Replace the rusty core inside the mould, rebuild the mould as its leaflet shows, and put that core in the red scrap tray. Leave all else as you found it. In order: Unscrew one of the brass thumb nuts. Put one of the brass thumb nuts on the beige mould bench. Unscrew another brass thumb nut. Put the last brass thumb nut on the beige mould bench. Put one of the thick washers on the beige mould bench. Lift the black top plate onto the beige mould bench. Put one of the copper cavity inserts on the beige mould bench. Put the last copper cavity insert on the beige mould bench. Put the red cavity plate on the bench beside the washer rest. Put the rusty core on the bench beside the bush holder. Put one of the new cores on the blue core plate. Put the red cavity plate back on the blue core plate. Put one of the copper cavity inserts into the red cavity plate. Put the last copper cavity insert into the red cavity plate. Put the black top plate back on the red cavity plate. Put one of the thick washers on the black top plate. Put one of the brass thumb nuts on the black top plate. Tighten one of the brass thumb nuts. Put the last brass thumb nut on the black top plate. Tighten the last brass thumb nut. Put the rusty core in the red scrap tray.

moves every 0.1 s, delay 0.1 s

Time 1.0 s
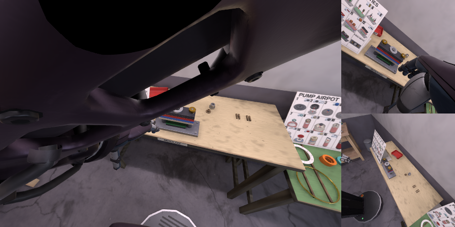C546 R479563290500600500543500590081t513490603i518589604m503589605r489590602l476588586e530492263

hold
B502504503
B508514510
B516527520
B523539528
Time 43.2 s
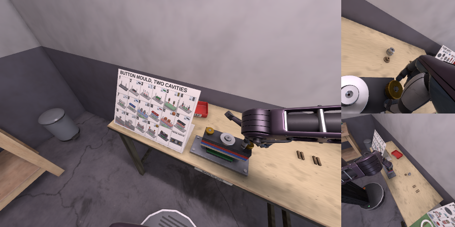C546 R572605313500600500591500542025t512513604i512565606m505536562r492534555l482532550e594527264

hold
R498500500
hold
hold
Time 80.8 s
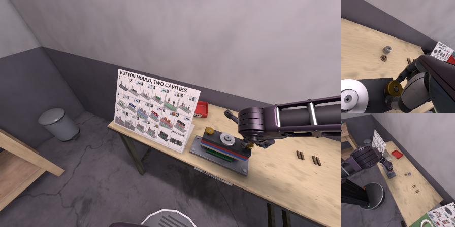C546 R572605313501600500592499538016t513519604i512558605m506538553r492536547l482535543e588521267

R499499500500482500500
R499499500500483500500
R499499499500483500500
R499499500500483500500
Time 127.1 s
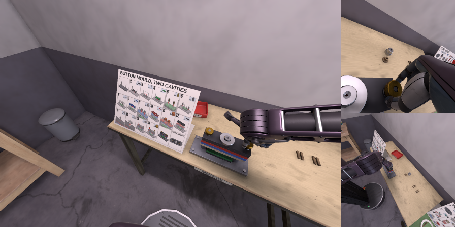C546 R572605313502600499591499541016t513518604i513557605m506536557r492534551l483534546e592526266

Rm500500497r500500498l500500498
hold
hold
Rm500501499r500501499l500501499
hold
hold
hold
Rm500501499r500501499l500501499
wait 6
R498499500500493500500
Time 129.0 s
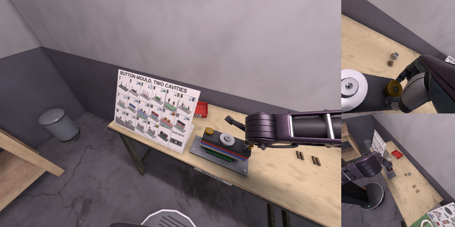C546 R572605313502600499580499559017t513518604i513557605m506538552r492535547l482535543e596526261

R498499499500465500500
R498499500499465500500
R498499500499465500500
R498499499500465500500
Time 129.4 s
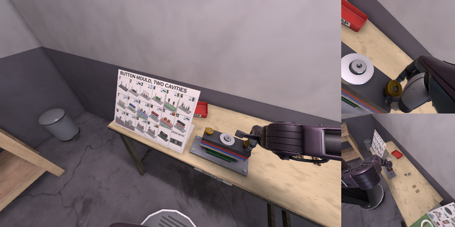C546 R572605313502600499545500589017t513519604i513558605m506538552r492535547l482535543e602528251

R498499499500472501500
R499499499500484501500
hold
hold
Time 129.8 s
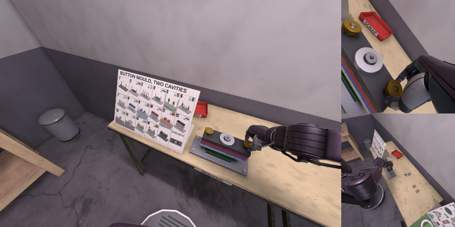C546 R571605314501600500510500599017t513519604i513558605m506538552r492535547l482535543e605529244

hold
hold
hold
R498498500e502504498
hold
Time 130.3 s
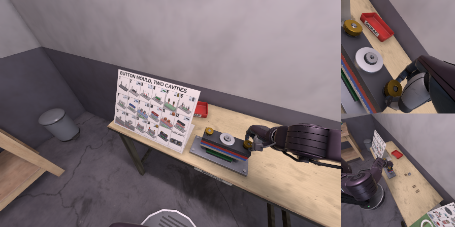C546 R571605314501600500510500600017t514519604i513558605m506538552r492535547l482535543e606529243

R498497499
Re503504497
R498497499t499511498i502487497r500501499
R498500499e500499500
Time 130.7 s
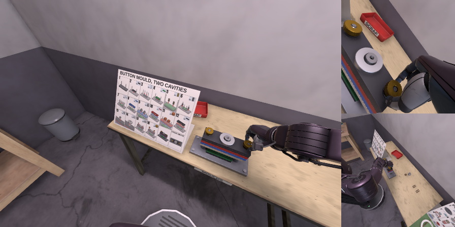C546 R571605313501600499510501600017t513519604i513558605m506538552r492535547l482535543e606530242

hold
R498499499
hold
hold
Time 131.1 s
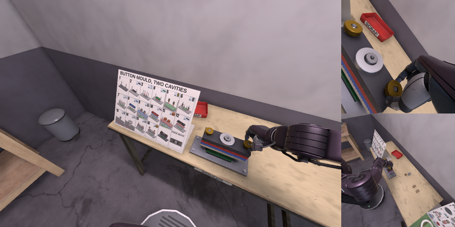C546 R571605314501600500510500600017t512519604i513558605m506538552r492536547l482535543e606530243

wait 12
Rt501506499i501493499
Rt500499500i500499500
Rt500498500i500502500
Rt500496500i500504500
hold
R499500500t500498500
Ri500501500m500499504r500499503l500499503
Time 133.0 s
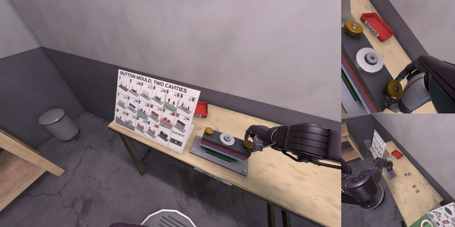C546 R571605313501600500510500600023t513515604i513562606m506538552r492536547l482535543e606530243

Rm500499505l500499502
Rm500500505r500498505l501498504
Rm499500505r500499503l500499502
Rm499500504l501498503
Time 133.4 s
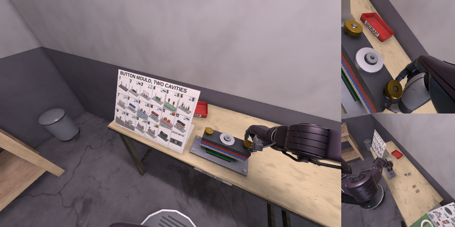C546 R571605314501600500510500600023t512515604i513563606m506537558r492534551l482534546e606530243

Rm500499503r500500502
Rm500500501l501499502
Rm500500501r500500502l500500501
Rm500500501
Rr500500502l500501501
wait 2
Rt500496500i500504500
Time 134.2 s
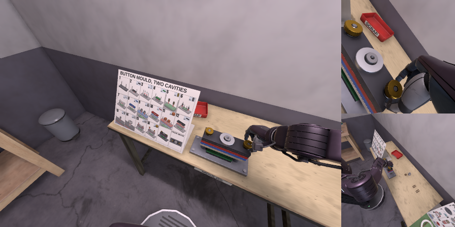C546 R571605314501600500510500600023t512515604i513563606m505537562r492534555l482533550e606530243

hold
hold
hold
R499500500500504500500e502505499
R499500500500511500500e504513502
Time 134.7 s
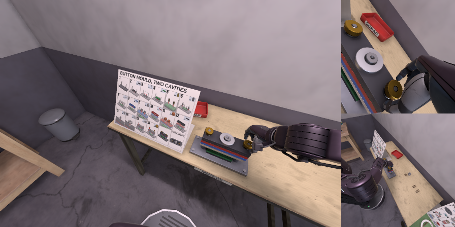C546 R571605314501600500510500600028t512511604i513567606m505537562r492534555l482533550e606530243

R498500500500518500500e504519505
R499499500501521500500
R499500499501522500500
R499499499500521499500
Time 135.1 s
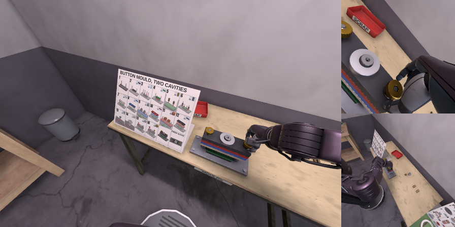C546 R571604313501600499529500596029t512511604i513567606m505537562r492534555l482533550e607534245

R498499499500521499500
R499499500500521500500e490493519
R499500500500521500500e488489520
R499500500500521500500e483482521
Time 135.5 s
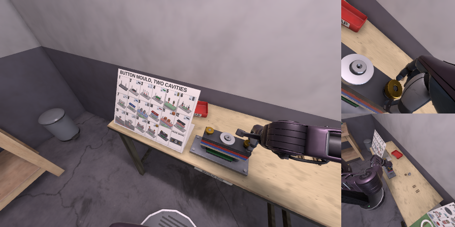C546 R572604313501600500554500584029t512511604i513567606m505537562r492534555l482533550e605534251

R498500500500521500500e479478522
R499499500500521500500e476475521
R499499500500522499500e474476520
R499499500500522499500e476482518
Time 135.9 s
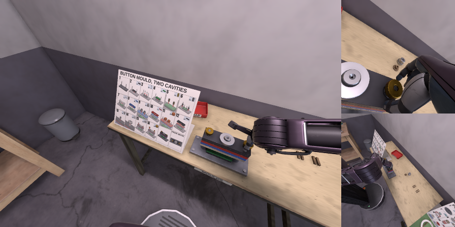C546 R572605313500600500576500566029t512511604i513567606m505537562r492534555l482533550e598527259

R499499500500521500500e476483517
R499499499500521500500e474481516
R499500499500521500500e475484515
R499500499500521499500e479490514
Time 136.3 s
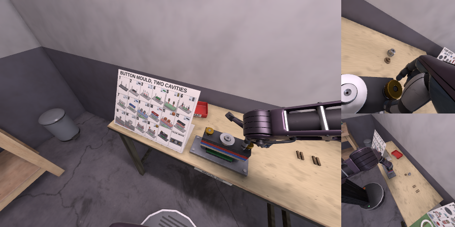C546 R572605312500600500591500542029t512511604i513567606m505537562r492534555l482533550e588519266

R499499500500521500500e479491513
R499499500500521500500
R499499500500521500500e485498511
R498500500500521500500e486499510
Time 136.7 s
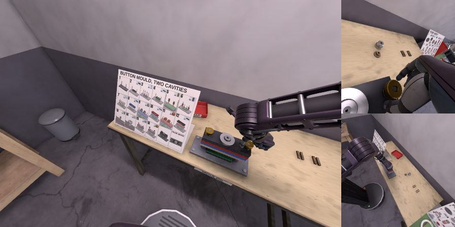C546 R572605312500600500599500514029t512511604i513567606m505537562r492534555l482533550e580516271

R499500500500517500500
R498500500500509500500
hold
hold
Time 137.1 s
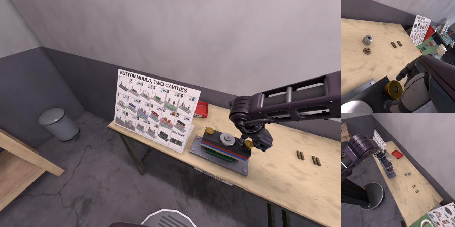C546 R572605312500600500600500492029t512511604i513567606m505537562r492534555l482533550e577516273

R499499499500500499500t500506500i500495500
hold
Rt500506500i500494500
Rt500504500i500494500
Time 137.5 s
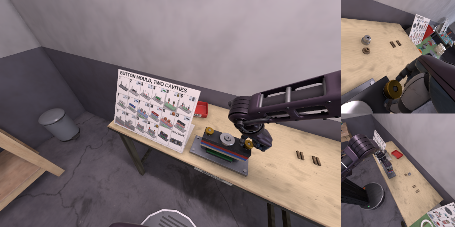C546 R572605312500600500600500492023t512515604i513564606m505537562r492534555l482533550e576516274

Rt500504500i500494500
Rt500499500i500493500
Rt500503500i500495499
Rt501509498i501490497m500500499r500500498l500500499
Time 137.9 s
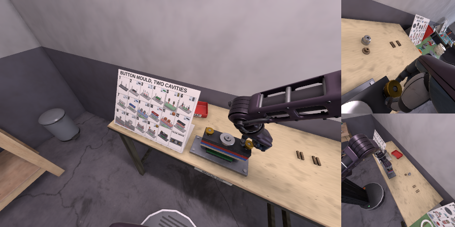C546 R572605312501600500600499492018t512517605i513558606m505537562r492534555l482533550e576516274

Rt501516496i502486495m500500497l500500498
Rt501516496i502485495r500500497
Rt501516496i502484495m500500497l501500498
Rm500500497r500500498l501500498
Rr500500498
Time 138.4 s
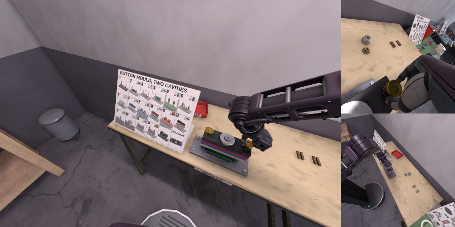C546 R572605312501600500600499492016t513519604i512557605m505537559r492534552l483533547e576516274

Rm500500497r500500498l500500498
hold
Rm500500498r499500498l500500498
Rm500500498r499500498
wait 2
R499499500500489500500t500516497m500501499r500501499l500501499
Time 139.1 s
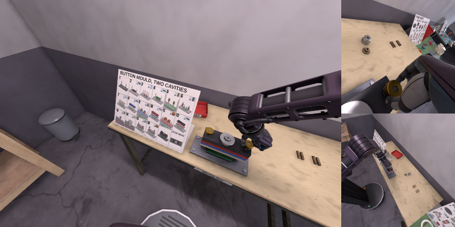C546 R572605312501600500600499492016t513519604i512557605m505537554r491534549l482533544e576516274

R499499500500479500500
R499499500500472500500
R498499499500471500500
R498499499500471500500
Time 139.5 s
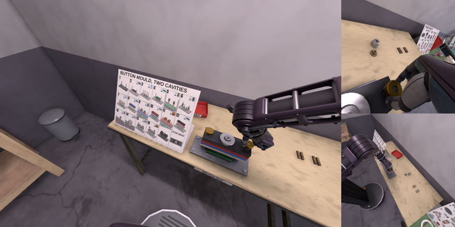C546 R572605312500600500599500514017t512519605i512557605m505538553r492535548l482534543e579515271

R499499499500471500500e521503483
R499499499500471500500e527508480
R499499499500471500500e532515477
R498499499500471500500e534520475
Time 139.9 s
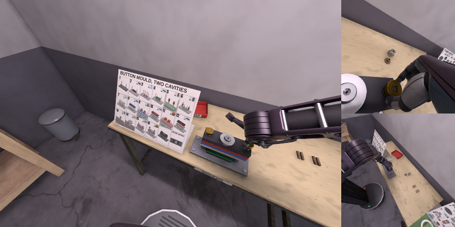C546 R572605312500600500587500550016t513519605i512557605m505538553r492535548l482534543e586515265

R498499499500471500500e535524472
R498499499501471500500e533526471
R498499499501471500500e530527470
R498499499500471500500e527527469
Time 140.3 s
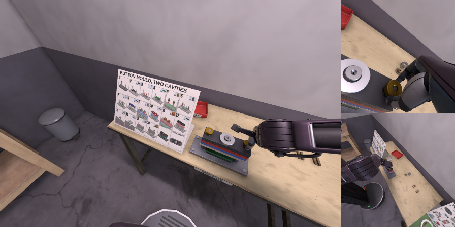C546 R572604313500600500562500579016t513519605i512558605m505538553r492535548l482534543e598523255

R499499499500471500500t499514496r500501499l500501500e523526470
R499499499500471500500e520526471
R499499499500471500500e517524473
R499499499500471500500e514522476
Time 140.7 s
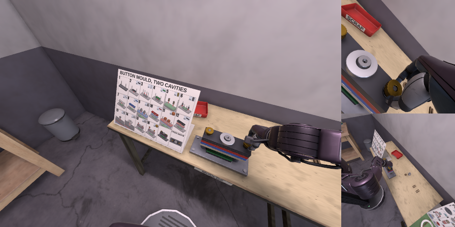C546 R572604313501600500527500596016t512520605i512558605m505538553r492535547l482535543e607533244

R499499498500471501500
R499499498500471501500e507512484
R499499499500473500500
R499499499500482500500
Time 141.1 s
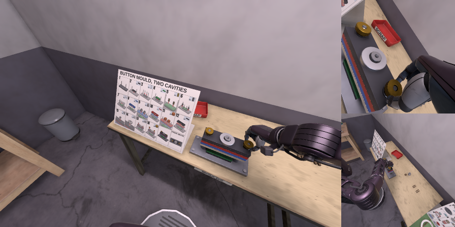C546 R571605313500600500489500599016t512520604i512559605m505538553r492535547l482535543e611539237

R499498499500492500500
hold
hold
hold
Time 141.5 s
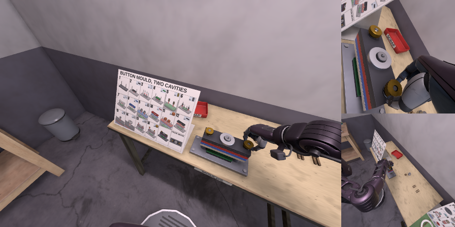C546 R571604313501600501473500596016t512520604i512558605m505538553r492535547l482535543e611540236

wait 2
Rt500507498i502491498
Rt500501500i500499500
Rt500498500i500502500
R499499499t500496500i500504500
Rt500492500i500507500m500499502r500500501l500500501
Rt500494500m500499506r500498503l500499503
Ri500503500m500499506r500499505l500499502
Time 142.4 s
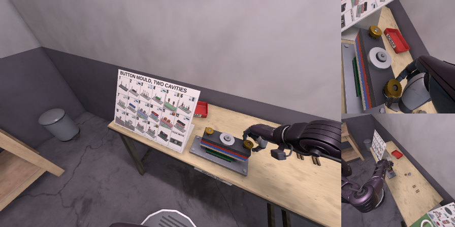C546 R571604313500600500473500596023t512515604i512564606m505538553r492535547l482535543e611540236

Rt501499500m500500505r500499503l501499504
R499500500500507500500m500500504r500500502l500500503
R499500499500521500500r500500502
R498500499500532500500l500500501
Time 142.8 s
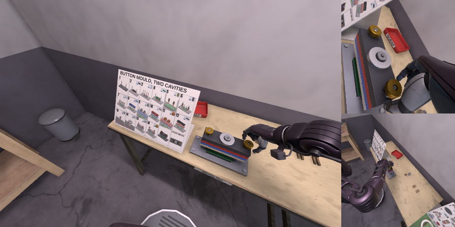C546 R571604313500600500476500597028t512512604i512567606m505537560r492534552l482534548e611540236

R498500500500537500500r500500502l500500501
R498500501501538500500r500500502l501499502
R498500501501539500500r500500502
R498499501500539500500e487491531
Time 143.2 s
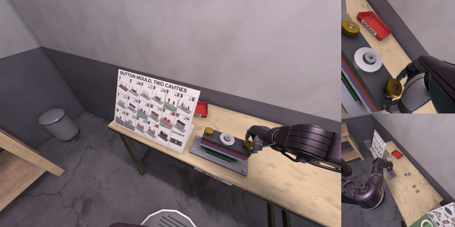C546 R572605313500600500520500598028t513512604i512567606m505537562r492534554l482533549e610541241

R498499500500538500500e481479535
R498499500500538500500e474469537
R499499500500538500500e469465537
R499500500499539500500e464466535
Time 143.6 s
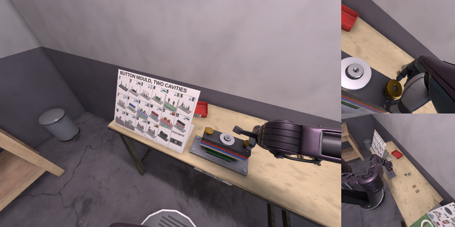C546 R572604313500600501565500576028t513512604i512567606m505537562r492534555l482533550e604535254

R499500500499539499500e461468533
R499500499500538499500e459471530
R498499499500538499500e458473527
R498499499500538500500e458476524
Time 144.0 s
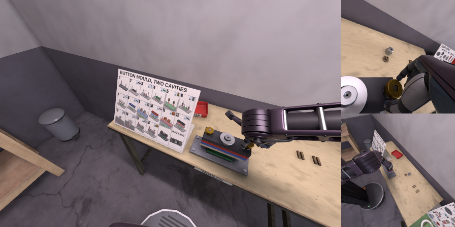C546 R572604312500600500594500534028t513512604i512567606m505537562r492534555l482533550e590523266

R498499500500538500500e464486521
R499499501500538500500
R499500500500538500500e486506514
R499501500500531500500
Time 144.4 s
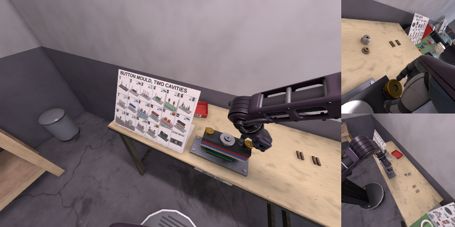C546 R572604312501600501599500484028t513512604i512567606m505537562r492534555l482533550e577517274

hold
R498500499500505500500
R498499499
Rt500505500i501494500
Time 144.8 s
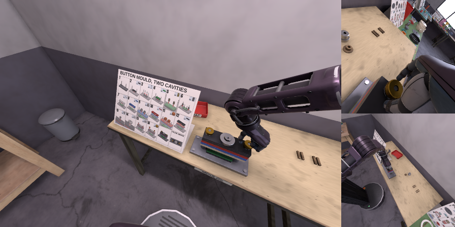C546 R571605311501600501591500458028t513512604i512567606m505537562r492534555l482533550e575519277

hold
Rt500505500i500494500
Rt500504500i500494500
Rt500504500i500494500
